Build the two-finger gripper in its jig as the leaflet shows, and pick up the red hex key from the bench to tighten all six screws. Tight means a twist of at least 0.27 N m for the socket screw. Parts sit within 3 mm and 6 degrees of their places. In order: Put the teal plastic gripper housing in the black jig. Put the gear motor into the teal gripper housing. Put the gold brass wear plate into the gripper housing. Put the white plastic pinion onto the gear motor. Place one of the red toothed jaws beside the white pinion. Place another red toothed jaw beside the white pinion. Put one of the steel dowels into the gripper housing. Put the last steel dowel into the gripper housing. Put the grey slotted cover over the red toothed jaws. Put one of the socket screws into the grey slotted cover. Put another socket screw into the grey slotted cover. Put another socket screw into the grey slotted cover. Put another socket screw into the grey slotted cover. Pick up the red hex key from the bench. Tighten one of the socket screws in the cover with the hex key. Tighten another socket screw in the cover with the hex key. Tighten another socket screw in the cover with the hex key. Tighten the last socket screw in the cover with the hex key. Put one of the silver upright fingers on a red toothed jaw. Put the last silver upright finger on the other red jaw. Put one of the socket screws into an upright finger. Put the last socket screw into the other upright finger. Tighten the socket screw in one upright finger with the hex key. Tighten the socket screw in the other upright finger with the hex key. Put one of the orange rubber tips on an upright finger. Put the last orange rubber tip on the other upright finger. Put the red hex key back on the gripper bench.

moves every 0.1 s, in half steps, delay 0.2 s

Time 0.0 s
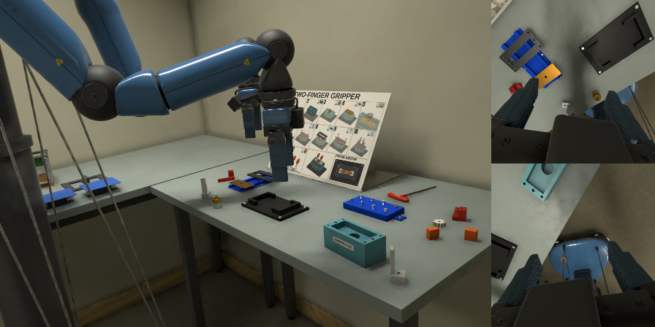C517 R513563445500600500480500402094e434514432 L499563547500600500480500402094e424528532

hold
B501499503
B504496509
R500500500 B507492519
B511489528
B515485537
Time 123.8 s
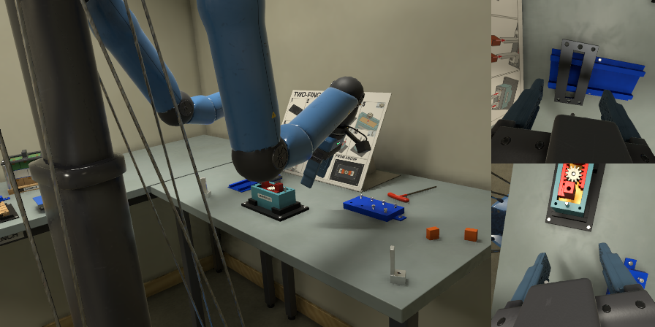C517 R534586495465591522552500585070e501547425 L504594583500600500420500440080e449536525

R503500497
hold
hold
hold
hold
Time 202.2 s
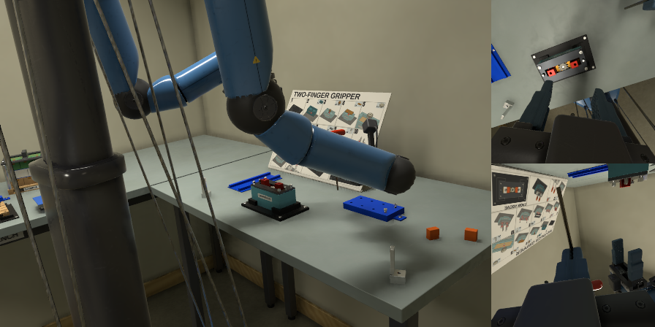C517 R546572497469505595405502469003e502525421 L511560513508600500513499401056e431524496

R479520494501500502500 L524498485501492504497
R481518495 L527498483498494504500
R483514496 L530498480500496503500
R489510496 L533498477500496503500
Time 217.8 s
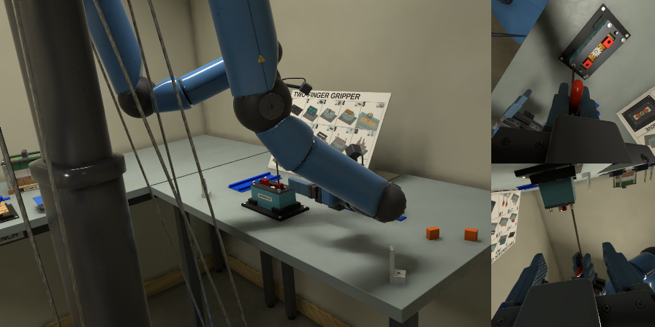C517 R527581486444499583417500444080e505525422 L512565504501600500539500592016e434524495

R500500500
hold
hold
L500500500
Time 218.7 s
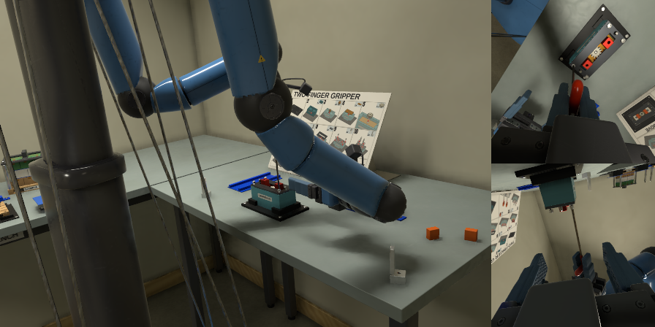C517 R527581486444499583417500444080e505525422 L512565504501600500539500592016e434524495

hold
hold
hold
L498504501500514500500
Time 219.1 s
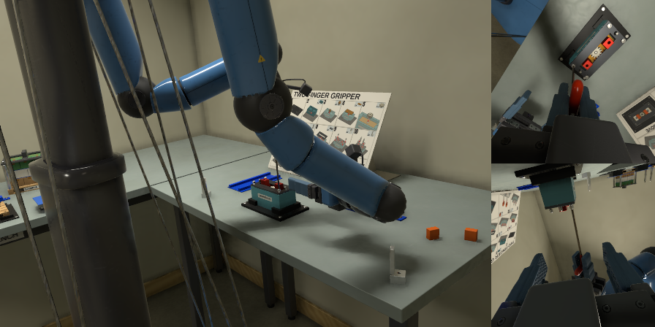C517 R527581486444499583417500444080e505525422 L512565504501600500539500592016e434524495

L498504501500530500500
L500504500500546500500
L500504500501562502500
L500504500500578500500
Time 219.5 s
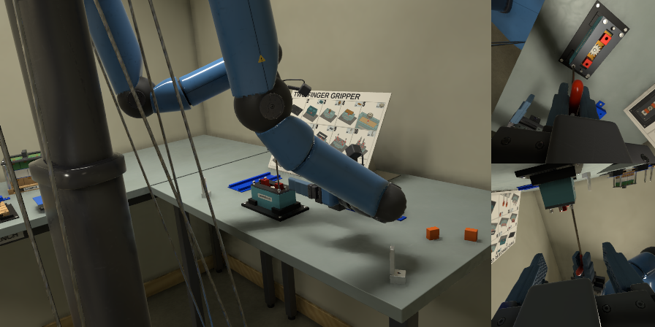C517 R527581486444499583417500444080e505525422 L512565504501600499558500582016e434524495

L498502501500590500500
L497502500500596500500
L499502498500596500500
L500502500500594500500
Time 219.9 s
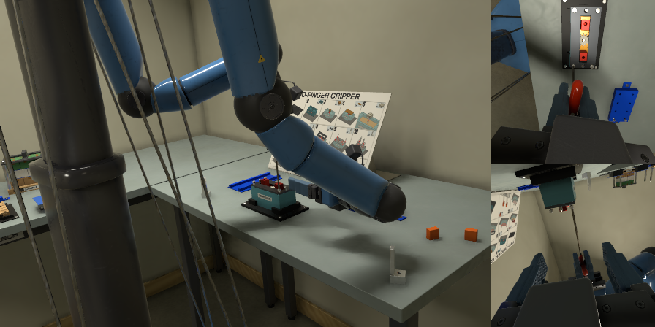C517 R527581486444499583417500444080e505525422 L512565504500600499592500538016e434524495

L500502500500594500500
L500502500500596500500
L500502500500596500500
L500502500500594500500
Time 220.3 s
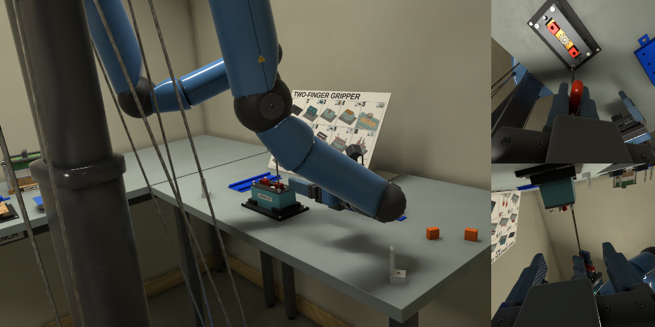C517 R527581486444499583417500444080e505525422 L512565505500600499591499458016e434524495

L500502500502594499500
L500502500502596499500
L500502500500596500500
L500502500500594500500
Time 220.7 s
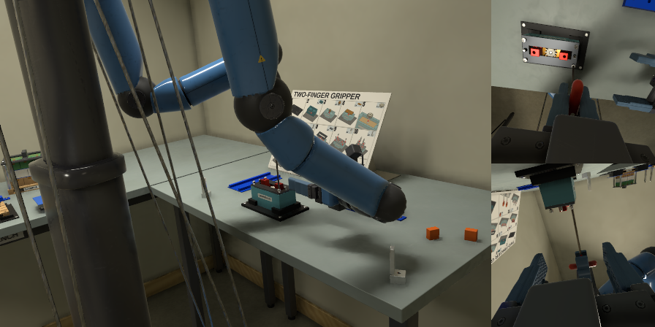C517 R527581486444499583417500444080e505525422 L512565505500600500540500408016e434524495

L500502500500594500500
L500502500500594500500
L500502500502594499500
L500502500502594499500
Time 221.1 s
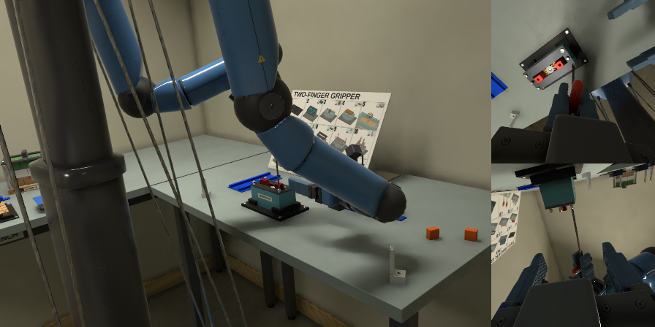C517 R527581486444499583417500444080e505525422 L512565505500600500469500405016e434524495

L500502500500594500500
L500502500500594500500
L500502500500596500500
L500502500500596500500
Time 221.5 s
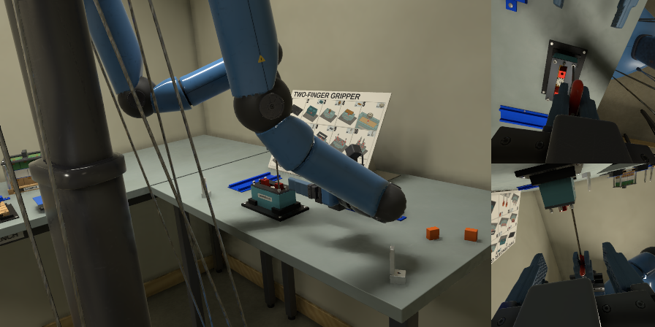C517 R527581486444499583417500444080e505525422 L512565505500600500419500442016e434524495

L499502498502594499500
L497502500502594499500
L498502501500594500500
L500502500500594500500
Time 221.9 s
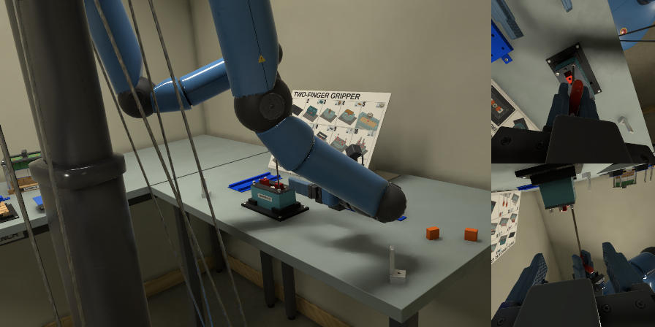C517 R527581486444499583417500444080e505525422 L512565504501600500402501520016e434524495

L500502500500592500500
L500502500500584500500
L500502500500570500500
L499502498500552500500
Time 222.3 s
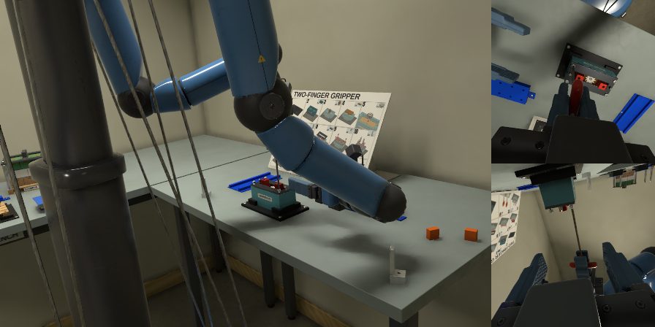C517 R527581486444499583417500444080e505525422 L512566504501600499432501573016e434524495

L499502498500536500500
L500502500500520500500
hold
hold
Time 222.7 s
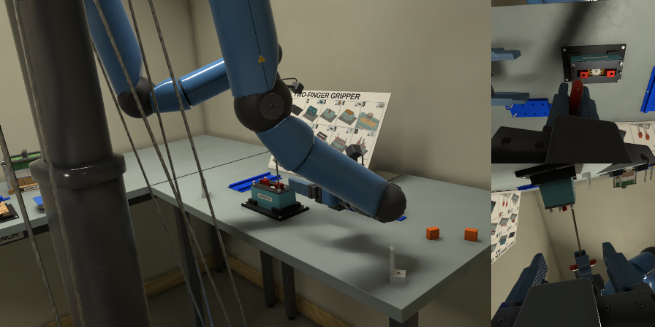C517 R527581486444499583417500444080e505525422 L512566504501600500462501592016e434524495

L499498498
L499496498
L500494500
L500492500500496500500
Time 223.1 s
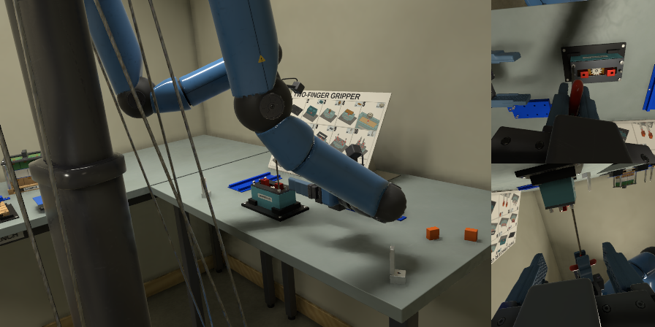C517 R527581486444499583417500444080e505525422 L512565504501600500463501593016e434524495

L500494500500486500500
L500498500500472500500
L500500500500452500500
L500500500500434500500
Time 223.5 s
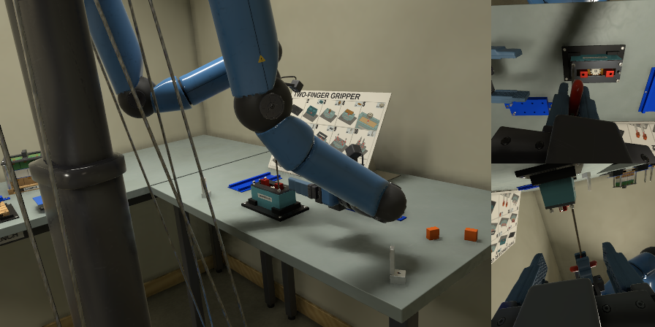C517 R527581486444499583417500444080e505525422 L512564504501600499456501590016e434524495

L500500500500418500500
L500498500498406501500
L500498500498402501500
L500500500500400500500
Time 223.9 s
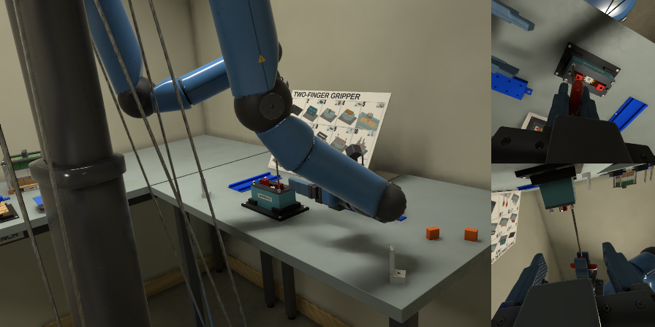C517 R527581486444499583417500444080e505525422 L512564504501600499411501545016e434524495

L500500500500400500500
L500500500500400500500
L500500500498400501500
L499500498498402501500
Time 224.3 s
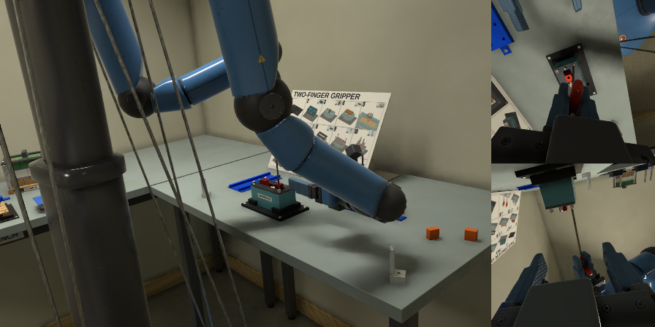C517 R527581486444499583417500444080e505525422 L512564505501600500402501480016e434524495

L500498500500402500500
L500498500500400500500
L499500498498400501500
L499500498498400501500
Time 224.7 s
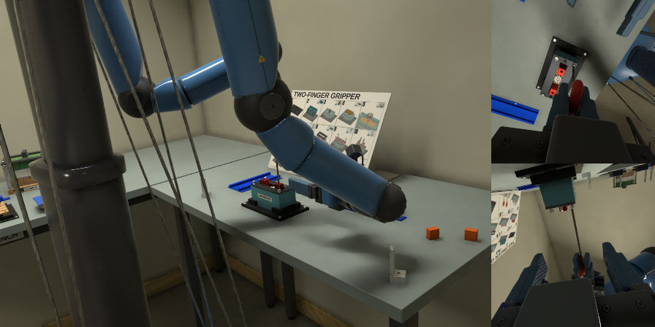C517 R527581486444499583417500444080e505525422 L512564505501600500443500418016e434524495

L500498500500400500500
L500498500500400500500
L498500501500400500500
L498500501498400501500
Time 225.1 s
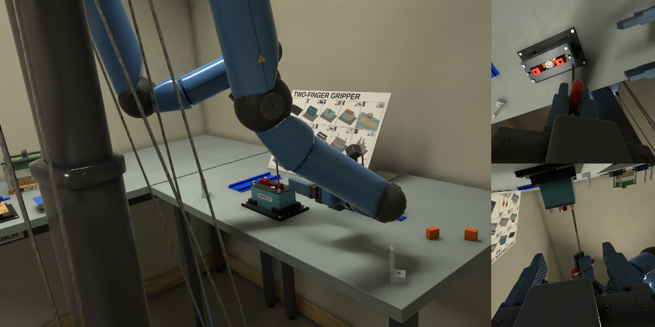C517 R527581486444499583417500444080e505525422 L512564505500600500526500404016e434524495

L500500500498402501500
L502500499500402500500
L500498500500400500500
L500498500500400500500
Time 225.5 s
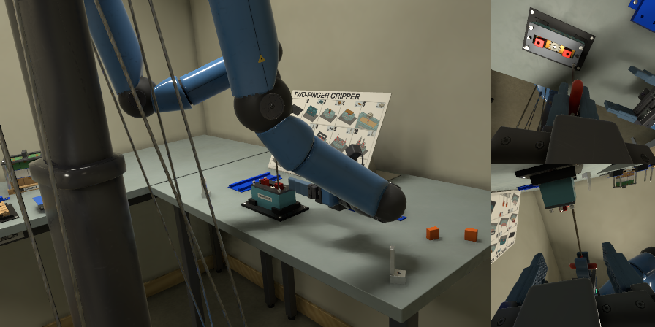C517 R527581486444499583417500444080e505525422 L512565505500600500586500448016e434524495

L500500500500400500500
L500500500500400500500
L500498500500400500500
L499498498500404500500
